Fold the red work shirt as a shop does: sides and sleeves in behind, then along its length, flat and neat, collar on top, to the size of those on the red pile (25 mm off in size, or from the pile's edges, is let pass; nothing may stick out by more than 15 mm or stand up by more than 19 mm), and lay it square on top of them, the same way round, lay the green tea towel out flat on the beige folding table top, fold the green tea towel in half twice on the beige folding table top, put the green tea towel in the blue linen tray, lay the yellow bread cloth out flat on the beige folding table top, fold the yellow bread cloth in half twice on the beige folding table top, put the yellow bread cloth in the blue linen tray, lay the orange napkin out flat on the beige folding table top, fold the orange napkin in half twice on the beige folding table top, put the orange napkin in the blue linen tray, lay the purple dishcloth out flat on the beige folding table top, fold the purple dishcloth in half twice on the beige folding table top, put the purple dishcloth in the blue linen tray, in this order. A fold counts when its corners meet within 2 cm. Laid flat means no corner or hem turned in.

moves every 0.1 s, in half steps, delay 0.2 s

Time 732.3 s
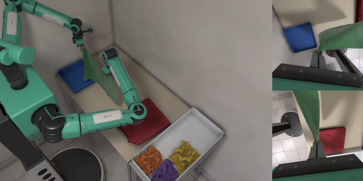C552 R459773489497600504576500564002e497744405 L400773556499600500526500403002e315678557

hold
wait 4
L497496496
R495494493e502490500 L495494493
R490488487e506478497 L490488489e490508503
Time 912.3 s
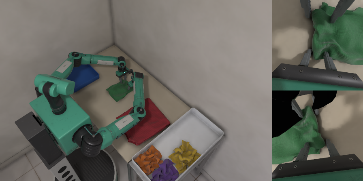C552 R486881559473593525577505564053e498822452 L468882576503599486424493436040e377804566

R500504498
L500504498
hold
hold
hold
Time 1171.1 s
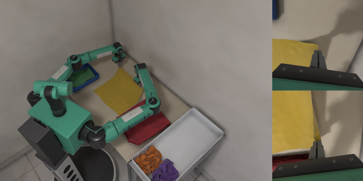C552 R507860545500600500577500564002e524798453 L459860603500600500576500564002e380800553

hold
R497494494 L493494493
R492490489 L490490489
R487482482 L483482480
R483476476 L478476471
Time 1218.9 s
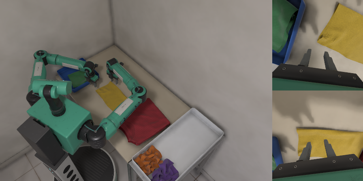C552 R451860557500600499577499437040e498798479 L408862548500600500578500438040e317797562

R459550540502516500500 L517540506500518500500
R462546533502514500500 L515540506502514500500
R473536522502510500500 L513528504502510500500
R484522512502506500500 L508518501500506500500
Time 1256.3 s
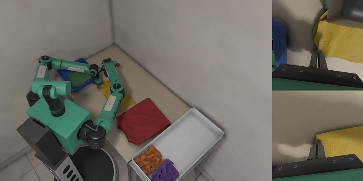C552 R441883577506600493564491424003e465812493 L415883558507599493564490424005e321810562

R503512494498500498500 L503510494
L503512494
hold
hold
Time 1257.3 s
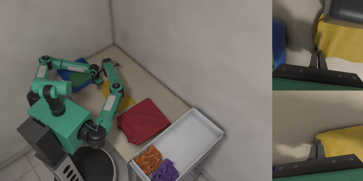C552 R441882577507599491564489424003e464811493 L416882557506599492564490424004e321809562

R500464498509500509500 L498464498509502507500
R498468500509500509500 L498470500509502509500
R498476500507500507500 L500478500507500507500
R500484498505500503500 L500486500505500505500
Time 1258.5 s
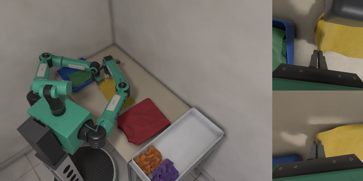C552 R441872578500600499565500424003e474806491 L415872558499600500564500423004e323804563

R496492501 L498490500
R495482505 L496482503
R495474507 L495474505
R493466507 L491466507
R491462507 L491460507
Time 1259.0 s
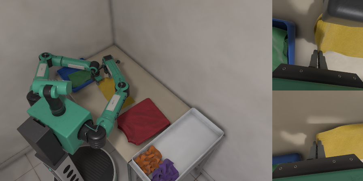C552 R440871578500600499565500424003e473805491 L415871558499600500564500423004e323803563

R491458507 L491458507
R491456507 L493458507
R493456507 L493458505
R493456505 L493458505
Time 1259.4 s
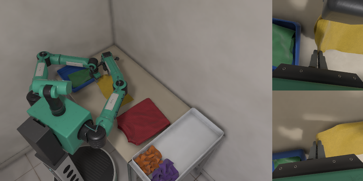C552 R438864581500600499565500424003e469802493 L413863560500600500564500423004e320800563

R494456503 L494458503
R496456503 L496458503
R498460500 L496462501
R498468500 L498470500
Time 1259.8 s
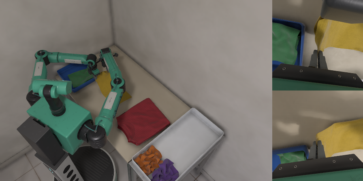C552 R437855583500600499565500424003e466797494 L411855562500600500564500423004e318796562

R498478498 L498478500e502486500
R498486498 L500486500
L500492498
R501496496
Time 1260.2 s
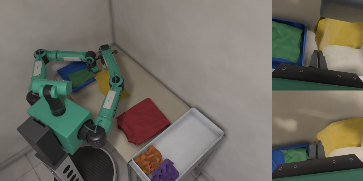C552 R436848584500600499565500424003e464793494 L410848563499600500564500423004e318793562

R501498496
hold
hold
R503498492 L503498494
R508498485 L508498487
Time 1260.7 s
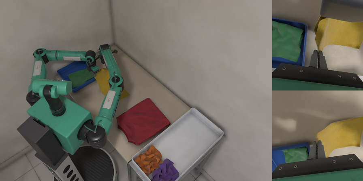C552 R436848584500600499565500424003e464793494 L410848563499600500564500423004e318793562

R519498475 L517498476
R526498468 L524498468
R531498459 L529498462
R532500455 L531498457
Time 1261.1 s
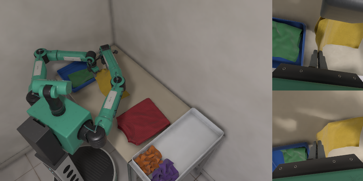C552 R438848581500600500565500424003e472793492 L412848560499600500564500423004e321793563

R536502453 L532500455
R536504455 L534502455
R534504455 L534504455
R532506455 L534506455
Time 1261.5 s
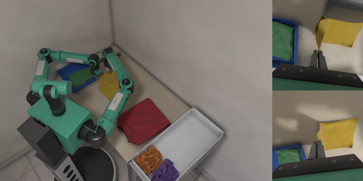C552 R444848573500600500565500424003e483793488 L418848553499600500564500423004e326793563

R532508453 L534510455
R532512455 L533512457
R532516455 L531518457e542504498
R531518457 L529520458
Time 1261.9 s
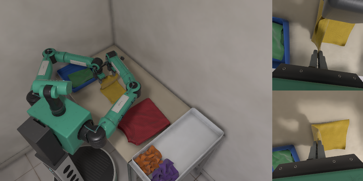C552 R451850564500600500565500424003e494793481 L425850544499600500564500423004e335794564

R529522458 L529522458
R529524460 L529522462500500498500
R529530462 L527528464
R529532464e531510474 L526532466
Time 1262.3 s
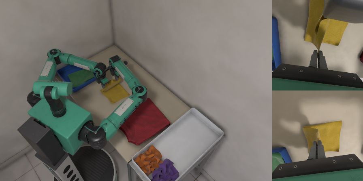C552 R458854556500600500565500424003e504796475 L432854535499600500564500423004e344795563

R525534464 L524534466
R524536466 L522538467
R522540469 L520540469
R521540473 L521540473
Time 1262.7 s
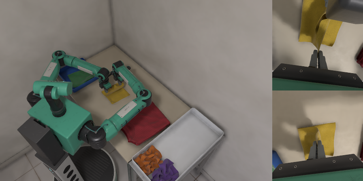C552 R464861548500600500565500424003e511799468 L437861529500600500564500423004e351798562

R517542476 L517544476
R515544478 L515544478
R513540480 L514540482
R512534484 L510536486
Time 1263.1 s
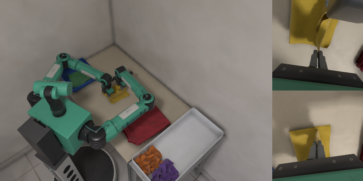C552 R468870543500600500565500424003e515803463 L442870523500600499564500423004e358804561

R507526489 L505526491
R503516494 L501514494
L499506496
L500500498
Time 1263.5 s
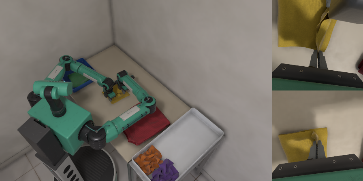C552 R471878540500600499565500424003e517807461 L444878520500600499564500423004e361808560

hold
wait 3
R498500500
L498500500
R498500500
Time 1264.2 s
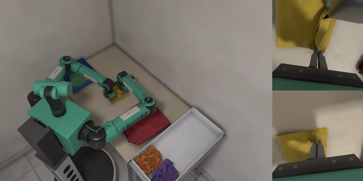C552 R471878539500600499565500424003e517807460 L444878520500600499564500423004e361809560

hold
L498498498
hold
R500498498500500500515 L498498498500500500514
L500498498
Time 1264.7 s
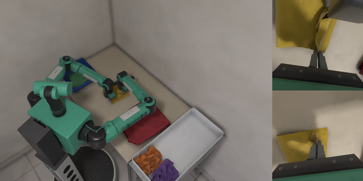C552 R471879540500600499565500424003e517808461 L444879520500600499564500423004e361809560

hold
hold
R498498498
hold
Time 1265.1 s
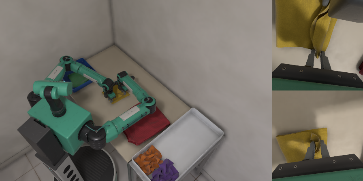C552 R471879540500600499565500424018e517808461 L444879520500600499564500423018e361809560

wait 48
R501498496 L499498496
R503498494 L503496494
R507496489 L507494489
R510492486 L510492486
R512488484 L510488485
R512484482500500500504 L510484485500500500504
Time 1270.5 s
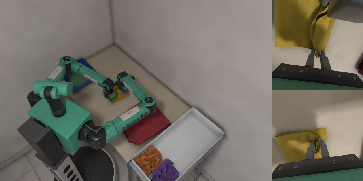C552 R472878538500600499565500424018e519807459 L445878519500600499564500423018e363809559

R510478485 L508482487
R509474489500500500509 L507480489500500500509
R505474493 L503476490
R503474495500500500507 L501474492500500500506
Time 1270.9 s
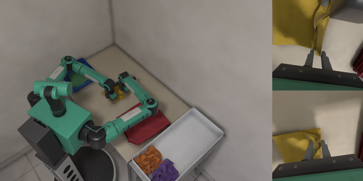C552 R474876536500600499565500424022e521806456 L447875516500600499564500423022e365808559

R503474495 L501476494
R503476495 L501478494500500500503
R502484498 L499484496
R500490500 L498490498
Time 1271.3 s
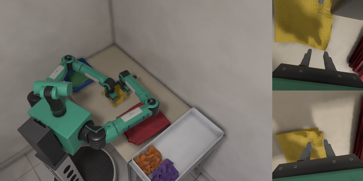C552 R476870535500600500565500424038e522803455 L448870515500600499564500423040e367805558

hold
R498496498500500498505 L498498498
hold
R498498498500500500497
